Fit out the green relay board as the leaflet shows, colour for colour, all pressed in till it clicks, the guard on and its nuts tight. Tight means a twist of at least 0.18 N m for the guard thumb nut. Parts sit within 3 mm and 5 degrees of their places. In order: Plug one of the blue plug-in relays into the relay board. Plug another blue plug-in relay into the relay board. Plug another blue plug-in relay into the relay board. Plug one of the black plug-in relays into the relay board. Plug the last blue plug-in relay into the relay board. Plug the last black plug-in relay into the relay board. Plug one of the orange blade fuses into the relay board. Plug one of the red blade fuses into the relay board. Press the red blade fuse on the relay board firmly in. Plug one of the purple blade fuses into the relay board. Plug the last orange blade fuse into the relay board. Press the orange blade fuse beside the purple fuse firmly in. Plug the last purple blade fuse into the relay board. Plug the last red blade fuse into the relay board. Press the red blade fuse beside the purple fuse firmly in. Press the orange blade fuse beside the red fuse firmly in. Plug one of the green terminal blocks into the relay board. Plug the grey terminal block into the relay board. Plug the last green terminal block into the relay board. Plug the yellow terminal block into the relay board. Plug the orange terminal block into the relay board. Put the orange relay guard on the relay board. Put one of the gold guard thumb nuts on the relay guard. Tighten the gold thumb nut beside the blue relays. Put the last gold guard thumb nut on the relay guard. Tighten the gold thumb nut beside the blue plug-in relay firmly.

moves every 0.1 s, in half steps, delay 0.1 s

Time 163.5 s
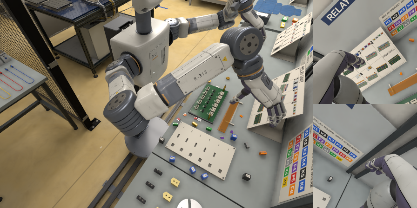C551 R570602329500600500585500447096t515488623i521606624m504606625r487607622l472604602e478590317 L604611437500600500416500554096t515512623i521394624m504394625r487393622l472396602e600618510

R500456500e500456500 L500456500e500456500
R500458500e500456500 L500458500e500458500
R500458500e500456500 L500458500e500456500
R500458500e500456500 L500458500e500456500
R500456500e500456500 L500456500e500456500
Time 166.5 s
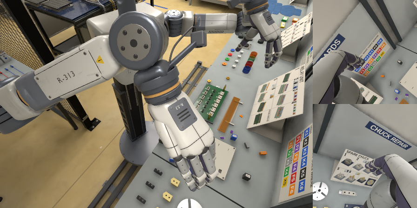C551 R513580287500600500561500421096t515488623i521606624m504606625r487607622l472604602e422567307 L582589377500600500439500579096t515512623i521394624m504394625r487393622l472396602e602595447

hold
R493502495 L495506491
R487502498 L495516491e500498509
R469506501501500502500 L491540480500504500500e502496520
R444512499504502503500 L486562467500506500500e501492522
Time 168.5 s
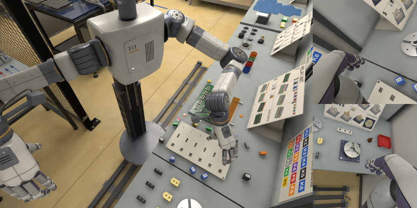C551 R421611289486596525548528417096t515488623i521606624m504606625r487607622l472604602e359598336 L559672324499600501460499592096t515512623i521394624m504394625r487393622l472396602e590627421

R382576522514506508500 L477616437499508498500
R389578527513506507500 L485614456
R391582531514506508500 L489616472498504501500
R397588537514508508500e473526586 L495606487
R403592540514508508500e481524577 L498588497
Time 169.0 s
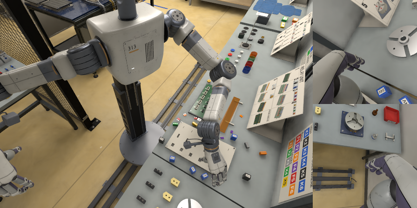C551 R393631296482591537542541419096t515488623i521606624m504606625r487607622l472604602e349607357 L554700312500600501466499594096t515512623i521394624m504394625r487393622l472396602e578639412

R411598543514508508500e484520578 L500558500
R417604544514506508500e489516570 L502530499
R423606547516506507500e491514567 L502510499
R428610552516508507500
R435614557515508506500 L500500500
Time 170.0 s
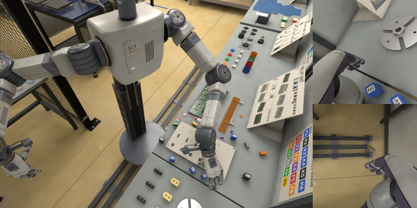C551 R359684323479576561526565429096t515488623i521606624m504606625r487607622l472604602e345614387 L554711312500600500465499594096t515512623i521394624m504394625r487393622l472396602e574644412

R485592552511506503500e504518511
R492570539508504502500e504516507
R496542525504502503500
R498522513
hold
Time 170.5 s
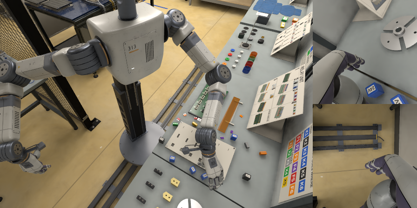C551 R356702333479571567522571433096t515488623i521606624m504606625r487607622l472604602e345617389 L554711312500600500465499594096t515512623i521394624m504394625r487393622l472396602e574644412

R500502500
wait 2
Lm500501500
Li498500500m500515500r500508501l500501501
Li496500500m500547485r500538496l502520507
Li495500500m501554465r502562471l505552498
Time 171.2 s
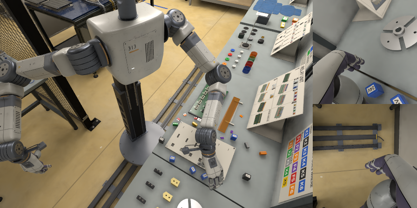C551 R356702333479571567522570432096t515488623i521606624m504606625r487607622l472604602e345617390 L554711312500600500465499594096t515512623i520394624m504405625r487399622l472397603e574644412

Lm502540454r502552450l507562471
Li498500500m502516466r503524452l505539452
Ll502512465
Lm501501495l500499484
Lr500500498
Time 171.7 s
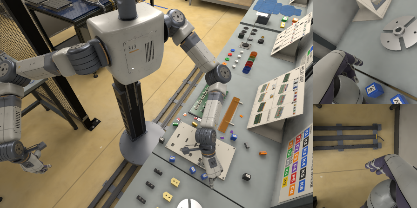C551 R356702333479571567522570432096t515488623i521606624m504606625r487607622l472604602e345617390 L554711312500600500465499594072t515512623i515395624m506456576r490460567l479462564e574644412

L501502502t500489501i500511501m500500499l500499497
L502504503499498498500i500511502
L502508503t500486501i500514501
L504514503t500488500i500512500
L503520501t500487500i500511500
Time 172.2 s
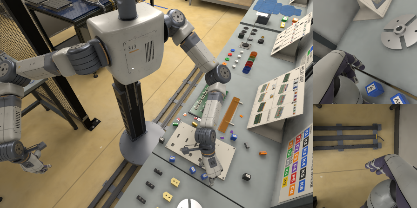C551 R356702333479571567522570432096t515488623i521606624m504606625r487607622l472604602e345617390 L554712313501600500465500594051t515498625i515409626m506456574r490460566l478461560e574645412

L501528502t500488500i500511500
L498530501t500489500i500512500e494506497
L500526500t500490500i500510500
L502516499t500493499i500508499m500500499r500500499l501500499
L502510499t500499500i500502500m500501500
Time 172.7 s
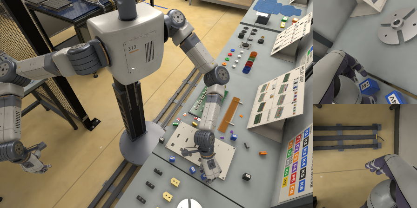C551 R356702333479571567522570432096t515488623i521606624m504606625r487607622l472604602e345618390 L554718313500600500465500593024t515480624i515427626m506456574r490460566l478461560e572647412

Lt500498499i500505499
Lt501486497i502516496m500500498r500500498l500500498
L500500500t500496500i500504500m500499500r500500501l500501500
Lt500503501i499493501r500500501l500500501
Lt499507502i498489502
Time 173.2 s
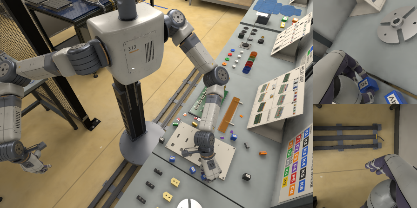C551 R356702333479571567522570432096t515488623i521606624m504606625r487607622l472604602e345618390 L555719313500600500465500594012t515473623i516436624m507456573r490460565l479461559e571647412

Li499494501
Lt500501500
L501500502
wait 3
Lt500495500i500507500
hold
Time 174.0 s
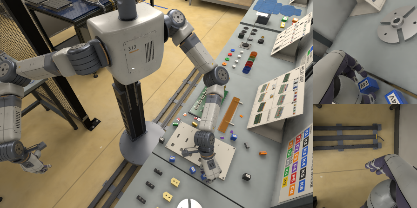C551 R356702333479571567522570432096t515488623i521606624m504606625r487607622l472604602e345618390 L555719313500600500465500594021t515478624i515428626m507456574r490460566l479461560e572647412

Lt500495500i500507499
Lt500496500i501507499
Lt500496500i501506500
Lt500496500
Lt500498499i500502499
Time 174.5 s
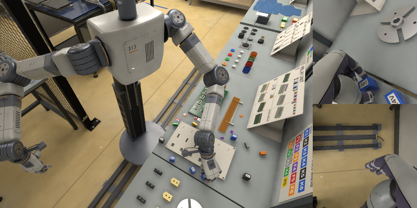C551 R356702333479571567522570432096t515488623i521606624m504606625r487607622l472604602e345618390 L555719313500600500465500594010t515472624i516438625m507456574r490460566l479461560e572647412

Lt501492498i501507497m500501498r500500498l500500498
Lt501487496i502512495m500500497r500500497
Lt501486496i502512496m500500497r500500497l501500497
Lt501486496i502512496m500500497r500500497
L500494500m500500497r500500497l501499498
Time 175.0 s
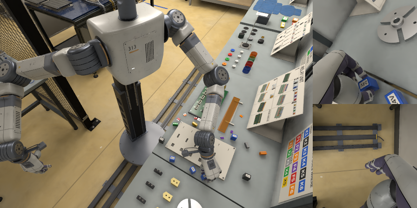C551 R356702333479571567522570432096t515488623i521606624m504606625r487607622l472604602e345618390 L555719313500600500465500594008t515470624i516439625m507456571r490460563l479461557e572647412

L500488500m500500497r500500497l500500498
L500472500m500500497r500500497l500500498
L500462500
L503466501i501512496m500500497r500499497l500499498
L501478502
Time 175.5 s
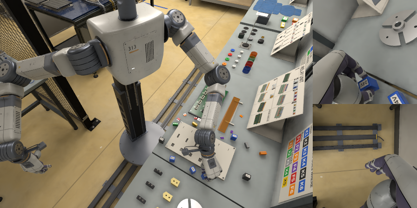C551 R356702333479571567522570433096t515488623i521606624m504606625r487607622l472604602e345618390 L555714313501600500465500594007t515470624i516439625m507456567r490460559l479460554e573646412

Lm500500497l500499498
hold
Lm500499498r499499499l500499499
hold
hold
L500492504r500498499
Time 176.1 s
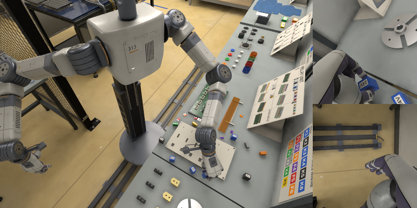C551 R356702333479571567522570432096t515488623i521606624m504606625r487607622l472604602e345618390 L555712313500600500465500594008t515470624i516439625m507455563r490458556l478458551e574645413

L503482514500498500500
L512460537500492500500
L519440563500488500500e547480552
L527418590500482500500e560470574
L535406609500480500500e563464588
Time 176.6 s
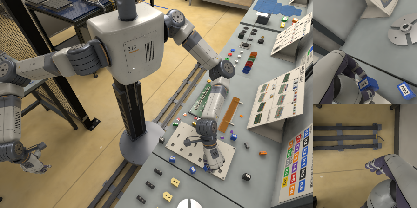C551 R356702333479571567522570433096t515488623i521606624m504606625r487607622l472604602e345618390 L557703322501600500459501591008t515470624i516439625m507455563r490457556l478458551e579643418

L538402621500476500500e560462595
L537404624502476499500e554460596
L534412623502476499500e544458595
L534426623502476499500e536458597
L535462625502476499500
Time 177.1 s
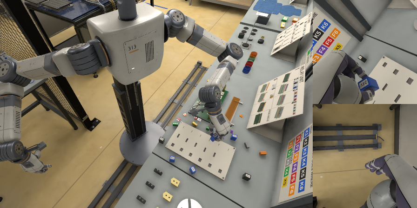C551 R356702333479571567522570432096t515488623i521606624m504606625r487607622l472604602e345617390 L566680351501600499442502582008t515470624i516439625m507455563r490457556l478458551e593634441

L536498622502476499500
L537532624502476499500
L538548621502476499500
L536558622502476499500
L533558621502476499500
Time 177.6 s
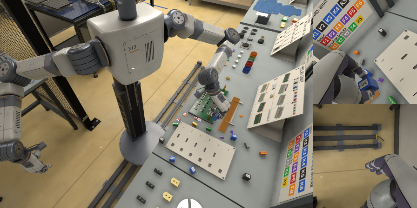C551 R356702333479571567522570432096t515488623i521606624m504606625r487607622l472604602e345618390 L575683381503600500427502568008t515470624i516439625m507455563r490457556l478458551e596628468

R500500500 L529558617502476499500e484460591
L528558608502478499500e485458575
L523558586502484499500
L515560560500488500500
L509560532500494500500
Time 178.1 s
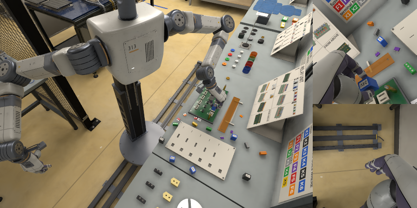C551 R356702333479571567522570432096t515488623i521606624m504606625r487607622l472604602e345617390 L581698406503600501416502554008t515470624i516439625m507455563r490457556l478458551e592620489

L505558513
L502550503
L500542500
L500528500
L499516498
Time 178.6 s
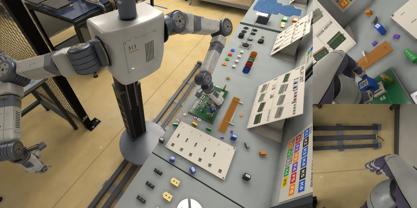C551 R356702333479571567522570432096t515488623i521606624m504606625r487607622l472604602e345617390 L582710409503600501415502553008t515470624i516439625m507455563r490457556l478458551e590623490

hold
L500502500
hold
hold
L501504502
L501508502
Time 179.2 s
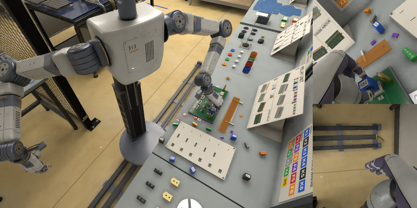C551 R356702333479571567522570432096t515488623i521606624m504606625r487607622l472604602e345617390 L582712409503600501415502553008t515470624i516439625m507455563r490457556l478458551e590625489

L499512503
L500510500
L500508500
L500508500
hold
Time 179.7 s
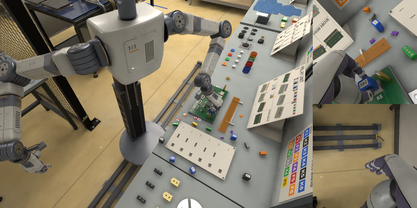C551 R356702333479571567522570432096t515488623i521606624m504606625r487607622l472604602e345617390 L582714409503600501415502553008t515470624i516439625m507455563r490457556l478458551e590626489

hold
hold
L500508500t503479493i503519493m500500501
L500512500t504474490i505524490
L501520502t504473490i505525489
L501526502
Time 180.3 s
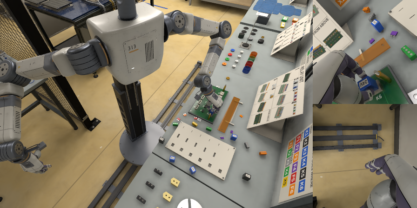C551 R356702333479571567522570432096t515488623i521606624m504606625r487607622l472604602e345617390 L582714409503600501415503553007t515469624i515439625m507455563r490457556l478458551e590626489

L502526503t503474490m500500499
L502524503
L501522502
hold
L501518502
L501512502
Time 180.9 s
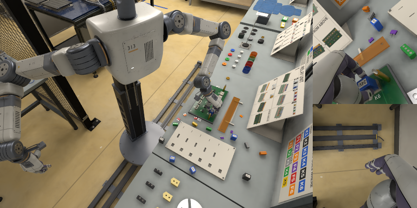C551 R356703334479571567522570432096t515488623i521606624m504606625r487607622l472604602e345617390 L582716409504600500415503553007t515469623i516440624m507455562r490457556l478458551e589627488

L501508502
L500506500
L500504500
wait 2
L500506500t501486496i502513496
Lt500499500i500501500
Lt500502500i500498500
Lt500504500i500496500
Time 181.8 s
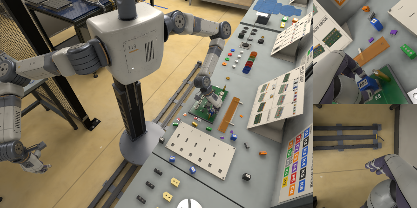C551 R356702333479571567522570432096t515488623i521606624m504606625r487607622l472604602e345617390 L582715409504600501415503553008t515470624i515439625m507455562r490457556l478458551e590627489

Lt500504500i500496500
hold
Lt500502500i500498500m500501504r500502504l501502502
Li500498500m500501506r500501503l500501503
L500496500i500498500m499500507r500502507l500502506
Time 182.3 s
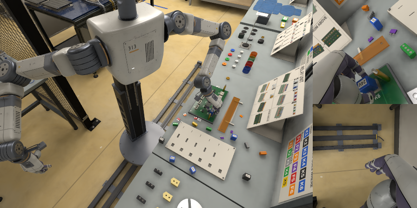C551 R356702333479571567522570432096t515488623i521606624m504606625r487607622l472604602e345617390 L582716409503600501415502553015t515475624i515434625m507455563r490457557l478459552e589627489

L500488500i499498500m499500506r500500504
L494468494500502500500m500500502r500500504l500500503
L483446482500508500500i500499500m500500502r500500502l501500502
L464434460500518500500m500500502r500500502e513486486
L444440437500530500500m500500503
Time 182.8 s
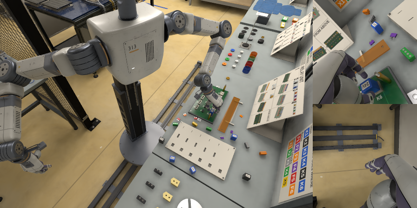C551 R356702333479571567522570432096t515488623i521606624m504606625r487607622l472604602e345617390 L581710408503600501416502555017t515475624i515431625m506456571r490459564l478460558e590625489

L426460417501540502500r500501501l500500501
L416482407501544502500m500500502r500501501
L410496401499546503500
L408500400499546503500e498554407
L408500400500548500500e496546399
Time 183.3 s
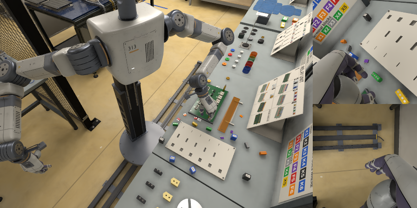C551 R356702333479571567522570433096t515488623i521606624m504606625r487607622l472604602e345617390 L563702388503600500438501578017t515475624i515430625m506457574r490460565l478461560e592633476

L410500401500548500500e493538396
L411500398501548502500e489530394
L412498400499546503500e485522391
L412498400499546503500e480516390
L410498401501546502500e474510388
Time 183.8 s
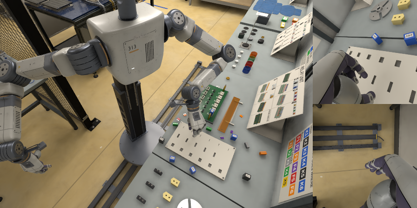C551 R356702333479571567522570433096t515488623i521606624m504606625r487607622l472604602e345617390 L541702364502600500474500597017t515475624i515430625m506457574r490460566l478461560e590642449

L410504404500546500500e468504390
L413512406498544501500
L426528420499538503500
L445542439501528502500
L466546464500518500500
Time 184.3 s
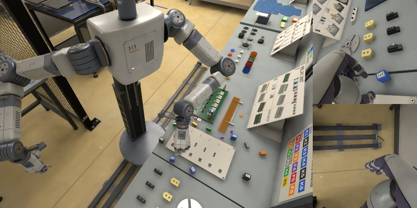C551 R356702333479571567522570433096t515488623i521606624m504606625r487607622l472604602e345617390 L520704341501600500511500599017t515475624i515430625m506457574r490460566l478461560e581644423

L484536484498508501500
L496522497
hold
L501502502500500500500
hold
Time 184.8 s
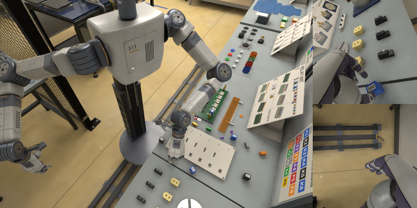C551 R356702333479571567522570432096t515488623i521606624m504606625r487607622l472604602e345617390 L516711336500600500519500598017t515475624i515430625m506457574r490460566l478461560e577646419

hold
L501502502t501503500i500498500
L503506501498502501500
L501518502t500502500
L501528502
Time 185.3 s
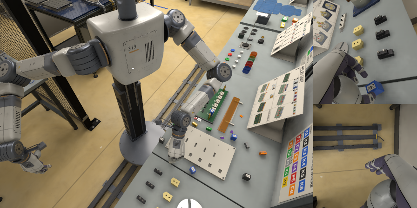C551 R356702333479571567522570432096t515488623i521606624m504606625r487607622l472604602e345617390 L516712336500600500520500598020t515477624i515429625m506456574r490460566l478461560e577646419

L499532503
L500530500e495506498
L500522500e495502496
L500512500e496502497
Le498504501
